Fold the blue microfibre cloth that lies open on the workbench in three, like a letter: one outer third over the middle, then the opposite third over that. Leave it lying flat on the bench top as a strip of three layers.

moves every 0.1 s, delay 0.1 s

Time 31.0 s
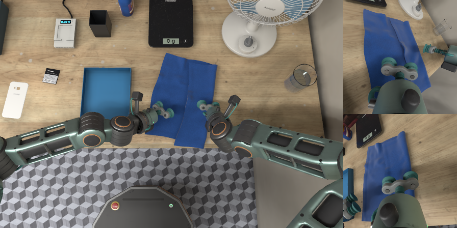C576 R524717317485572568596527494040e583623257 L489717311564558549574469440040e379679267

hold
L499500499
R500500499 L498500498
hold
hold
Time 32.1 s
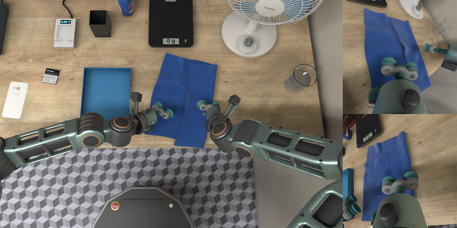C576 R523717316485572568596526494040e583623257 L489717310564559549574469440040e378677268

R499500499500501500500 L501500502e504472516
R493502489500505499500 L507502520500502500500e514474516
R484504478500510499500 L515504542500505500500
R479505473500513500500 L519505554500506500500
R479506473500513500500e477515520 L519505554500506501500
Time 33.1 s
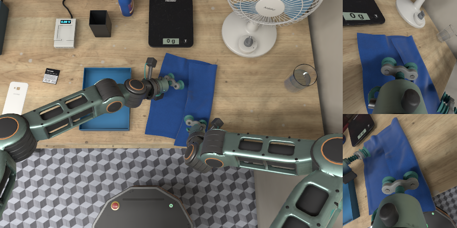C576 R513720302500572569592527472040e578640262 L499720337569559543568470433040e400662278

R492500494501503499500e500567472 L505502514500501500500
R490499494e490573468 L505502513500502500500
R497503493501504499500e487572464 L504503513
R503511496500504499500e501538469 L504508509
R503518501e514498484 L505515504
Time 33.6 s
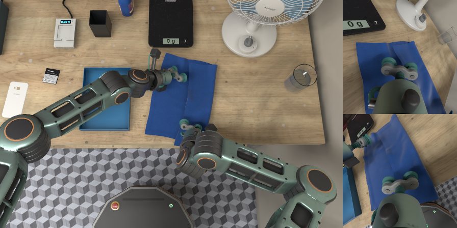C576 R509720299503572569591526468040e577674247 L501721344570559541566469431040e409661277

R502520506e517477501 L506520503
R502519510e510474510 L510521506
R502519513 L512520508
R508514510500495501500 L508514502500495500500
R519508503499488501500 L499507496500487501500
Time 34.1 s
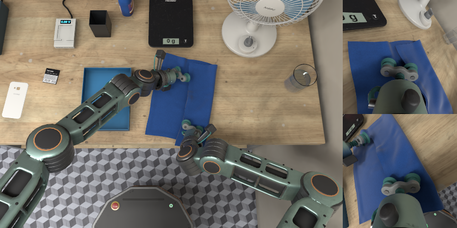C576 R511730302506572569590525465040e581669245 L506730348570558540565469431040e425665271

R526505500499483500500 L493504493500483500500
R527504502500481501500 L491504491499482500500
R526504504501481502500 L491504488499481500500
R525504505501481502500 L491504486499481500500
R522504505501481501500 L490504485500481500500
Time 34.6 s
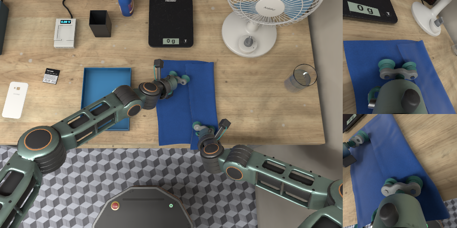C576 R521731303488573567596525489040e593655239 L503730344556559558582470451040e415669272

R520505507501481501500 L490504485500481500500
R518504508501481502500 L489504484499481499500
R517504509501481502500 L490504482499482499500
R515505509501481502500 L490504481500481500500
R513505510500481501500 L490504480500481500500
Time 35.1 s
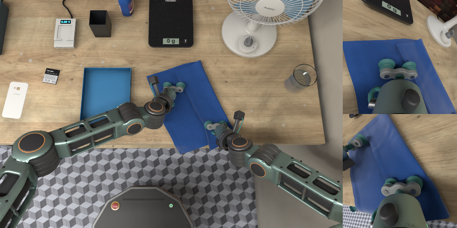C576 R530731305467573560595525521040e598648232 L498730336535559573593470479040e409675270

R511505510500481501500 L490504479500481500500
R509505511500481502500 L491504479500482500500
R506494509500486502500 L494493484500486500500
R504480506 L497479493
R501478504 L499477500
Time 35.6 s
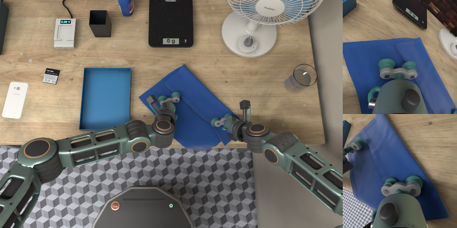C576 R535730309451573548584525548040e599645233 L494729325512559580595470507040e410680267

R498487501501499501500
L499496499
hold
R501500501 L500500500
hold
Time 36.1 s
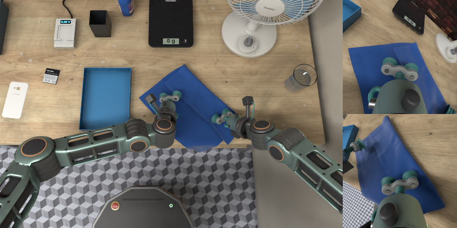C576 R535724309450572547583526549040e600642232 L494723325511559580595470509040e409679267

hold
R500500501 L500500500
hold
hold
hold
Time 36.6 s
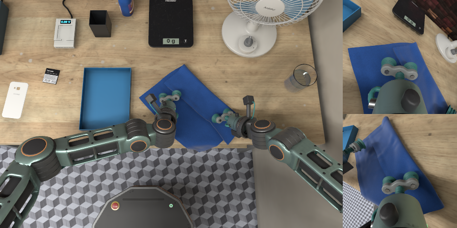C576 R535724310449572547583526549040e600642232 L494724325511559580595470509040e409679267

R503498500500512500500 L501499501500511500500
R505496500500525500500 L501497502500523500500
R506495500501531500500 L501496502500528499500
R505495500501531499500 L501496501499529499500
R505495501501532499500 L501496502500529500500
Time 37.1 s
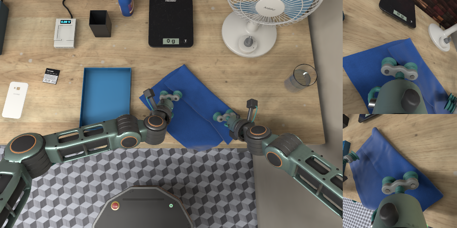C576 R537723310464572559593526525040e601642230 L494723326530559575594470486040e401678270

R506495501501532499500e495507508 L502497502500530500500
R506495501501531499500e492508513 L502497502500530500500
R505498501500529500500e490507518 L502498502499528500500
R503509503500519500500 L502508503499518499500
R502521506 L505520504
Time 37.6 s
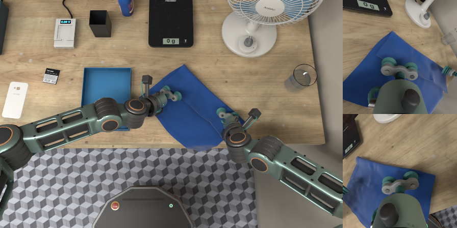C576 R540721311501572570592527472040e598645234 L496721327563559551576470442040e391670274

R502528510 L511526507
R501526514500499499500 L514522508500499500500
R499517510500493499500 L505514497500493501500
R497508503500487500500 L493507484500487501500
R494506500500484501500 L486505476500484500500
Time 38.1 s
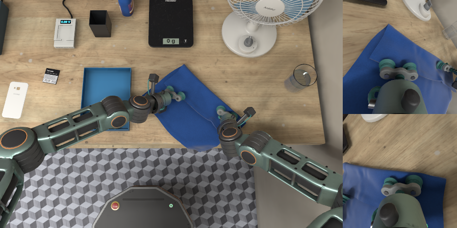C576 R541731316504572569591525468040e594650240 L500730329565559549574469439040e399673272

R493506500500483501500 L487504474500483500500
R491506500500483501500 L487504474500482500500
R490505500500482501500 L488504474499482500500
R489505500500482502500 L488504473499483500500
R488505500500483502500 L489503473500483500500
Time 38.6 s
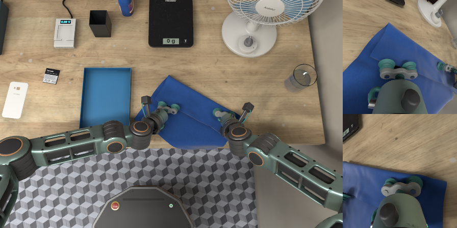C576 R538731315487572568597525493040e595647238 L494730317549559564587470460040e392681267

R487505499500483502500 L490504472500483499500
R486506498500483502500 L491504472500482499500
R486505498500482501500 L492504471499482500500
R486505497500482501500 L493503471499482500500
R485506497500483502500e498504502 L495503471500483500500
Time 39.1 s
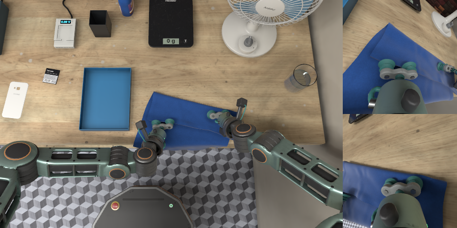C576 R531731314465573559594525524040e595646239 L489731301527559576595470490040e395684265

R485505496500484502500 L495503473500484500500
R489505497500489502500 L497503482500489500500
L498503493
L498503499500498500500
hold
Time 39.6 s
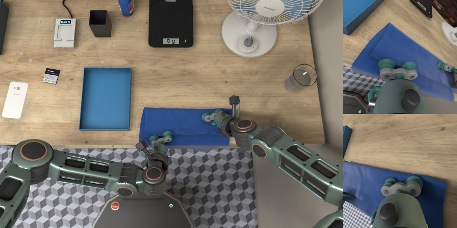C576 R527731313454573551587525544040e595646240 L487731291510559580595470510040e403682266

hold
hold
hold
hold
hold
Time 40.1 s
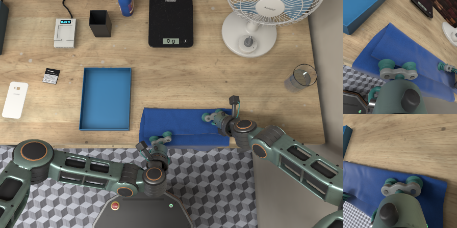C576 R526731313454573551587525544040e595646240 L487731291510559580595470511040e403682266

hold
hold
hold
hold
hold
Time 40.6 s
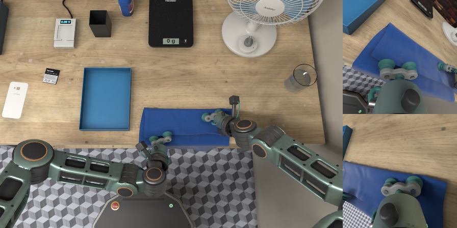C576 R526731313454573551587525544040e595646240 L487731291510559580595470511040e403682266

hold
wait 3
L499503501
hold
R498500500 L499497500
R498486500 L499483500
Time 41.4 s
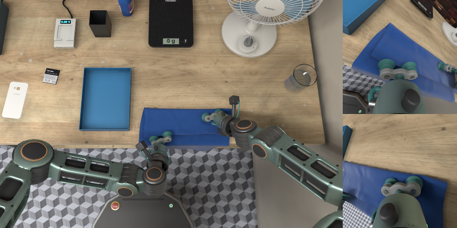C576 R526730313454573551587525544040e595646240 L487731291510559580595470511040e403682266

R498477495501502502500 L499475499500501500500
R497480481504509501500 L499479492499503502500
R497488467506515499500 L499489484499504505500
R498492461506517498500 L499493481498505506500
R498496459506516498500 L500497480498506505500
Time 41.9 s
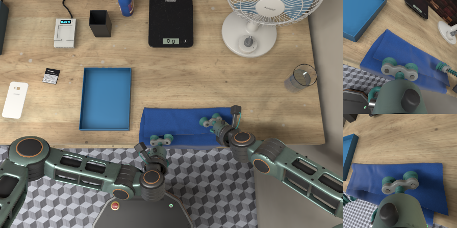C576 R525723304462570561592523532040e599643233 L486722287510561579596474507040e401681267

R497505453505515498500 L499507478498506505500
R496512448505514498500 L498514476499505504500
R497513448504513497500e497534485 L499516476499504504500
R498512452503512497500 L500514478499504504500
R500509468502508498500 L500510485
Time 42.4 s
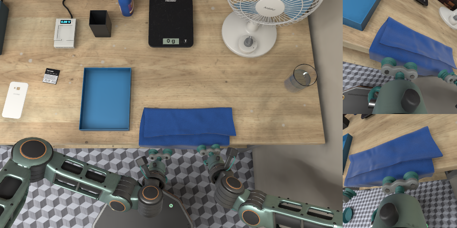C576 R524726280481565573598518509040e601652224 L486726275513563576598482498040e402681267

R501506487
R500502499501501499500 L499501500499500500500
R500501501
hold
hold
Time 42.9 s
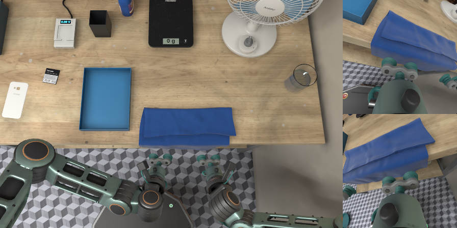C576 R524728274486564575599516504040e598661222 L486728273513565575599484497040e403682266

hold
R499500500
hold
R499500499 L500500500
hold
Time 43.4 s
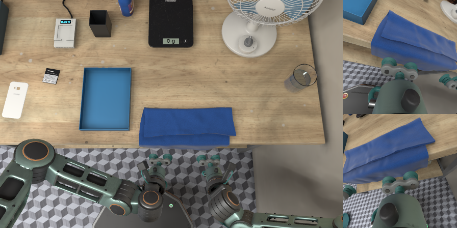C576 R524728274486564575599516504040e598661222 L486728272513565575599484497040e403682266

hold
hold
R500516500 L500517500
R500533499 L500533499
R501541499 L500540498
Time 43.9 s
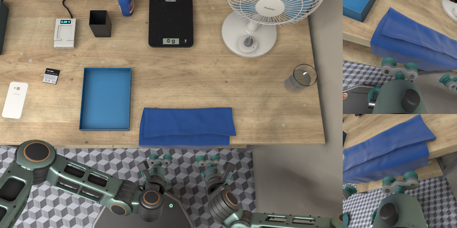C576 R524732274486564575599516504040e597662223 L486733272513564575599484497040e404683265

R501541499 L500541498
R500545501e486523505 L500546501
R499549503 L499549504
R500544510500500500500 L499544510
R500533518 L499533518e502510490
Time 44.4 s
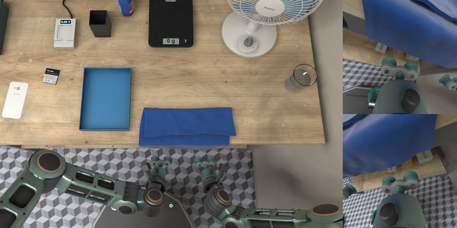C576 R524756275486564575599516504040e590674227 L486756273513564576599484497040e408689260

R500518521 L499519529
R500506521 L499506535
R500494517 L499495527
R500487513 L499486514
R500483512 L500482505
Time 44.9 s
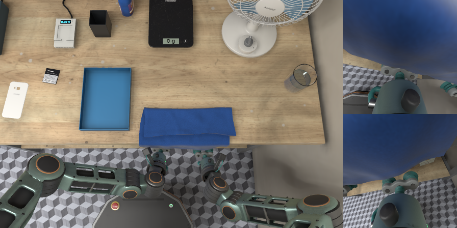C576 R524761285486564575599517504040e586676232 L486761287513565575599484497040e407692257

R500483512 L500482501
R499481505 L500482496
R500480495 L500481490
R500480484 L500480483
R500478480 L500478479
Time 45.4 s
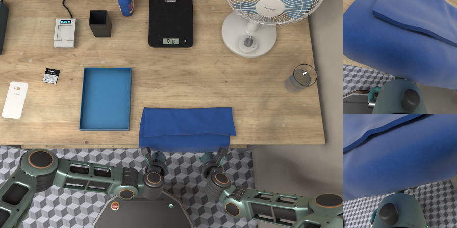C576 R524751286486565575599516504040e590670232 L486752285513565575599484497040e403689260

R500475486 L500474486
R500471495 L500471495
R500469502e511485491 L500469502
R500469504e511484492 L500469504
R501472506 L499471507
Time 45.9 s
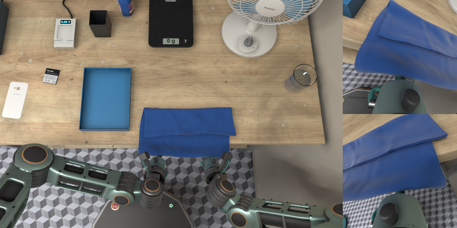C576 R524737282486564575599516504040e595664228 L486737281513565575599484497040e401686263

R501474511 L499475511
R502479520498500500500 L498480518499500501500
R505483526497500499500 L497484525497500501500
R510487529496500498500 L495487528495500501500
R513489527495499498500 L494490526496501501500
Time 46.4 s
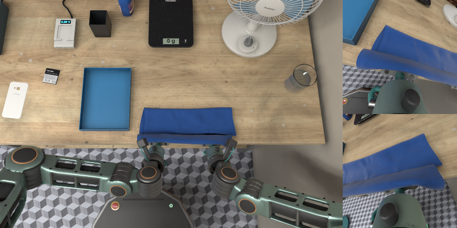C576 R526726291487566574599515504040e599653228 L485726289512567573599485497040e396688262

R515491524496499499500 L493492523497501501500
R515492521497500499500 L493492522498501501500
R513493522497500499500 L494493522498500501500
R510493522497500500500 L495493521498500501500
R506496515498500500500 L497496514
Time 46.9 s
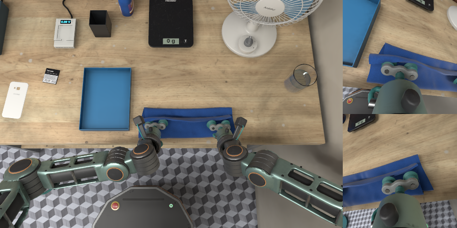C576 R533721303488571569599513504040e600645231 L482722301512572569599487497040e394695255

R502498505
hold
hold
hold
hold
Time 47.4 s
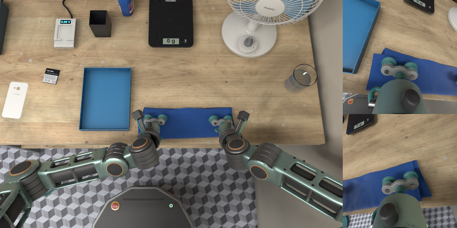C576 R534720305488572568599514504040e599643232 L481721304511572568599487497040e395697253

R499490486 L500490486
R500480472 L500480471
R500474464 L500474463
R500476466 L500475466
R500485479 L500485479
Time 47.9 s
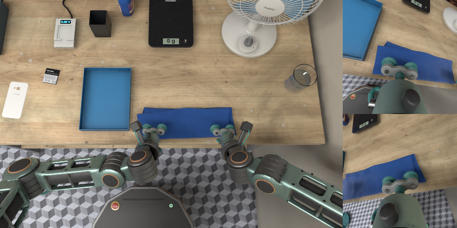C576 R534713294488572568599513504040e603640225 L481713293512572569599487497040e394695255

L500495493e502501498
hold
hold
hold
hold
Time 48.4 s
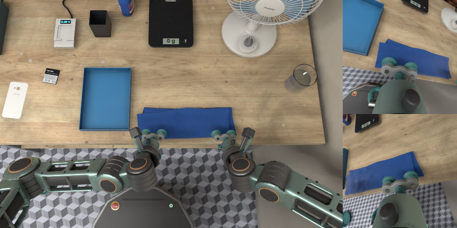C576 R534710291488572568599513504040e604638221 L481711289512572568599487497040e394695255

hold
L501500500
hold
hold
hold
hold
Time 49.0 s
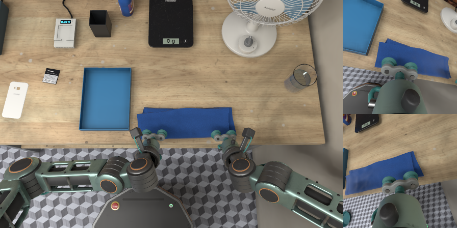C576 R534710291488572568599513504040e604638221 L482710289511572568599487497040e394695255

hold
hold
hold
hold
hold
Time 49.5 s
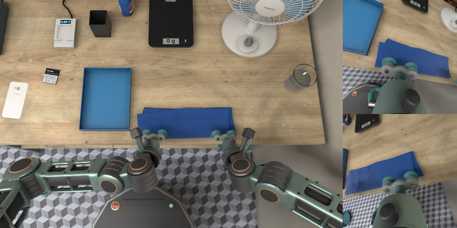C576 R534710291488572568599513504040e604638221 L482710289511572568599487497040e394695255

hold
hold
hold
hold
hold
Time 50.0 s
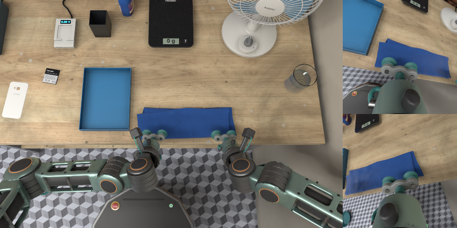C576 R534710291488572568599513504040e604638221 L482710289511572568599487497040e394695255

done
